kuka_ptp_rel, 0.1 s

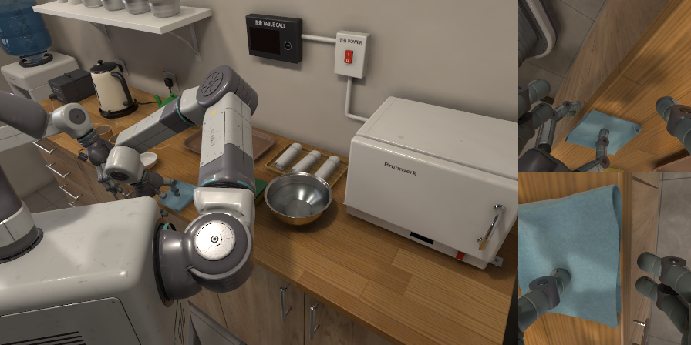R joints 119 12 -126 91 -90 70 121, 548 -67 2, 28 -28 -92, -65 65 -39, 56, tips 0 -38 146, 12 35 147, -12 35 147. L joints 105 30 -107 71 -59 72 17, 616 64 77, -11 -35 -93, 96 -28 0, 90, tips 0 54 146, 12 -53 147, -12 -53 147. Torso joints 233. Camera -274 -305 727, 78 -6 -62, -14 -99 -8

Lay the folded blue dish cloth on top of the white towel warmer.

R: PTP_REL {A1 0.17, A2 -3.02, A3 -1.01, A4 -0.06, A5 -1.94, A6 1.72, A7 3.24}
R: GRIP(52.7)
L: GRIP(90.3)
